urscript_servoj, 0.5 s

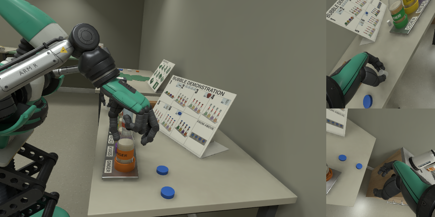R joints 123 96 -70 123 85 -91 37, 441 -399 1018, 0 0 -100, 98 -21 0, 47, tips 15 15 124, 24 78 125, 6 78 125, -10 40 66, -21 39 59. L joints 136 119 -108 136 93 -69 -12, 388 353 857, 0 0 -100, -87 50 0, 13, tips 15 -33 124, 24 -60 125, 6 -61 125, -10 -41 58, -21 -41 53. Torso joints 128. Base. Camera 385 -835 1231, 26 92 -30, 96 -24 12
servoj([2.1408, 1.6794, -1.2281, 2.1435, 1.4859, -1.5964, 0.6377]) # right
rq_move(129) # right
set_thumb([0.015, 0.015, 0.124]) # right
set_index([0.024, 0.078, 0.125]) # right
set_middle([0.006, 0.078, 0.125]) # right
set_ring([-0.010, 0.040, 0.066]) # right
set_little([-0.021, 0.039, 0.059]) # right
servoj([2.3820, 2.0731, -1.8888, 2.3694, 1.6247, -1.2117, -0.2016]) # left
rq_move(221) # left
set_thumb([0.015, -0.033, 0.124]) # left
set_index([0.024, -0.060, 0.125]) # left
set_middle([0.006, -0.061, 0.125]) # left
set_ring([-0.010, -0.041, 0.058]) # left
set_little([-0.021, -0.041, 0.053]) # left
set_torso([0.128])
set_base([0.000, 0.000, 0.0000])

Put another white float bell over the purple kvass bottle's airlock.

rq_move(128) # right
set_index([0.024, 0.079, 0.125]) # right
set_middle([0.006, 0.079, 0.125]) # right
servoj([2.3874, 2.0617, -1.8651, 2.3654, 1.6429, -1.2322, -0.1922]) # left
rq_move(255) # left
set_thumb([0.016, -0.042, 0.122]) # left
set_index([0.023, -0.055, 0.125]) # left
set_middle([0.006, -0.058, 0.124]) # left
set_ring([-0.010, -0.042, 0.056]) # left
set_little([-0.021, -0.042, 0.051]) # left
